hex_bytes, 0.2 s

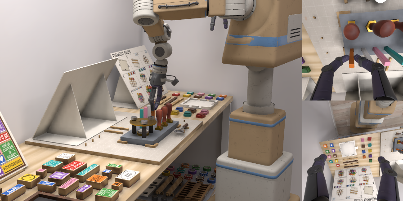R 318 139 2069, 0 100 0, -56 0 -83, 126, tips 0 -74 146, 0 74 147. L 16 445 1750, -13 99 5, -40 0 -91, 9, tips 0 11 146, 0 -15 148. Base. Camera 540, 0 23 97, 100 -1 0

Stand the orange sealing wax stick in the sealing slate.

8008008008008008000008008008008008008007F57FB7BA800800800DC88008498048007BF7FD800800800
